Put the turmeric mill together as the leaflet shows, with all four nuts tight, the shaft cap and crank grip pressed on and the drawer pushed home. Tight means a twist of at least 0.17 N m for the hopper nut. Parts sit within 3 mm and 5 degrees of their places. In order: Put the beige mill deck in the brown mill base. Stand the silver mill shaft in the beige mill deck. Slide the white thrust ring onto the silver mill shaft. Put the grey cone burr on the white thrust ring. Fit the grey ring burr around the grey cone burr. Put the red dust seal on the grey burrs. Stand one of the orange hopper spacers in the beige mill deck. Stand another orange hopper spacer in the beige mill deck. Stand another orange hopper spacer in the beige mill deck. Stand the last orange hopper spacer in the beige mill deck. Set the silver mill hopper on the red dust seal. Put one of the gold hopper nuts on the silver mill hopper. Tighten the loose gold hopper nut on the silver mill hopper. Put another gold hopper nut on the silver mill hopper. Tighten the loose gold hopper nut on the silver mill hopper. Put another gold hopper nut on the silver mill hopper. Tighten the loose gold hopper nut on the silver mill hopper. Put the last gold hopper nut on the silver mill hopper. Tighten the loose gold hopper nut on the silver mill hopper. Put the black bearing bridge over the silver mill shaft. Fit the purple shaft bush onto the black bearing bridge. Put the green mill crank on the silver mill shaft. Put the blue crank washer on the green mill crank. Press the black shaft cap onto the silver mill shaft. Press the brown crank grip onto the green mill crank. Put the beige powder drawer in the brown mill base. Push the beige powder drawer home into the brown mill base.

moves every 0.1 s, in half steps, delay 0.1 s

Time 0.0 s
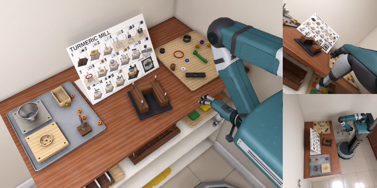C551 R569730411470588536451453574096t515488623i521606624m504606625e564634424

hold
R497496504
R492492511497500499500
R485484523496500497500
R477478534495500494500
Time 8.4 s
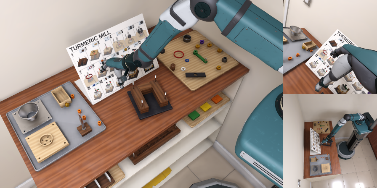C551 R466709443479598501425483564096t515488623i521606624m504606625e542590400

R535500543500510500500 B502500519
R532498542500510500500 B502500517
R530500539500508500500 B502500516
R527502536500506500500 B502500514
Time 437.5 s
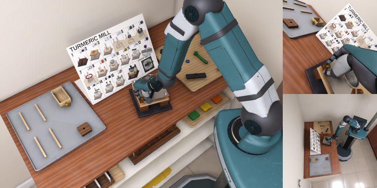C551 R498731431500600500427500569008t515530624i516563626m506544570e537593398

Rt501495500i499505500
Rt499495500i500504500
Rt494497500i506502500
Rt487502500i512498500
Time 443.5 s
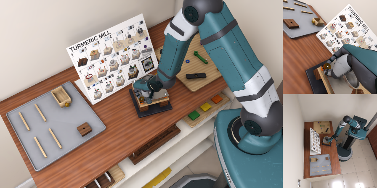C551 R498731430500600500427500569008t510530624i516563626m506544570e537593398

Ri499505500
Rt504497500
Rt500498500
hold
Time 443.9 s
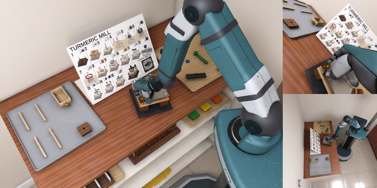C551 R498731431500600500428500569016t516525624i515568626m506544570e537593398

Rt500501500
Rt500501500m500500502
Rt499500500
Ri500500499m500500502
Rt499498500i500502499m500500502
R500500500502498499500m500500502
R500500500503494496500
R499500498504490496500
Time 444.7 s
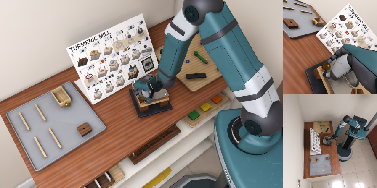C551 R498731431501600501427500568017t515524624i515570625m507544573e537593398

R499500498506486495500
R499500498510482493500
R499500498512480492500
R498500496513476491500
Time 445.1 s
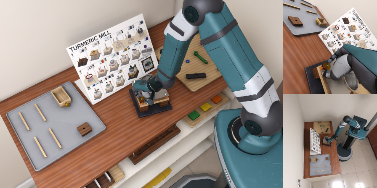C551 R498731431505600507420500559018t515524624i515570625m507544574e537593397

R498500496515476490500
R498500496515474490500
R498500496516476492500
R500502496516478492500
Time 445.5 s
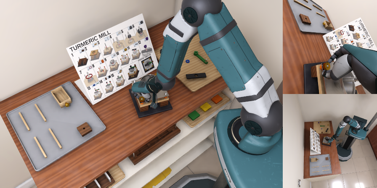C551 R498731431510598520410500544018t515524624i515570625m507544574e536593397

R500502496514478493500
R498500496513482496500
R499500498512486496500
R501500497508490498500
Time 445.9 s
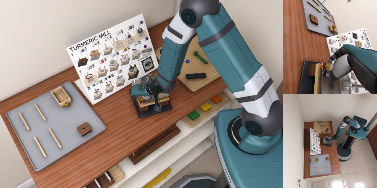C551 R498731430510594531405500530018t515524624i515570625m507544574e535593396

hold
R500500500502498499500
hold
hold
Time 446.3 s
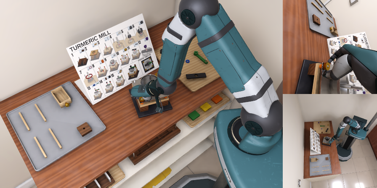C551 R498731430510593535404500527018t515524624i515570625m507544574e535594396

R499500498
R499502498t500504500i500496500
hold
hold
Rt500503500i500496500
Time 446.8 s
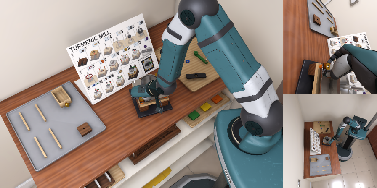C551 R498731430510593534404500527012t516528624i515566625m507544574e534594396

Rt500503500i500496500
hold
Rt500501500i500499500
Rt500506498i501493498m500500499
Rt501512496i502488496m500500497
Rt501514496i502486496
Rt501514496i502486496m500500497
Rm500500497
Rm500500497
Rt501516496i503484495m500500497
Rt501518495i503483494m500500497
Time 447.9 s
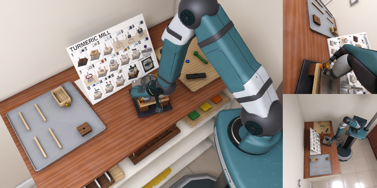C551 R498731430510593534404500527009t516530624i515563625m507544568e534594396

Rt501519494i503481493m500500497
Rm500500497
Rm500500497
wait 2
R500500500498504501500m500501499
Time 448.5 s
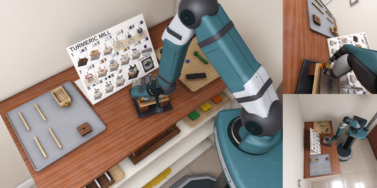C551 R498731430510593534404500527008t516530624i515563625m507544564e534594396

R500498500492508502500
R501498502490512503500
R501498502489514505500
R501498502489514505500
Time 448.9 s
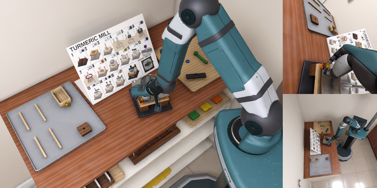C551 R498731430510596528406500534009t515530624i515563625m507545563e535593396

R501498502490514503500
R501498502490514503500
R502498504491514504500
R502498504491514504500
